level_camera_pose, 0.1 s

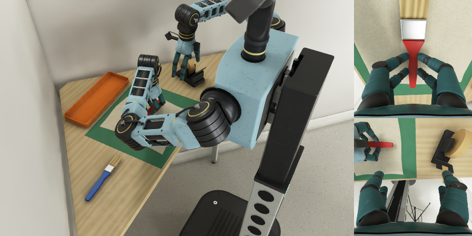R 35 864 1107, 0 100 0, 50 0 87, 112, tips 19 -66 131, 19 66 131, -19 66 131, -19 -66 131. L -103 1005 1015, 0 100 -1, -85 1 53, 14, tips 19 16 130, 19 -15 130, -19 -15 131, -19 15 130. Base. Camera 1884, 0 72 69, 100 0 0
R509716527500600500550500587112t500500500i500500500m500500500r500500500 L474751504500600499415501553014t500500500i500500500m500500500r500500500 B500500500

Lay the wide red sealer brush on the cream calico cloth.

L474757504499600500414500551000t500495498i500509496m500510496r500491497
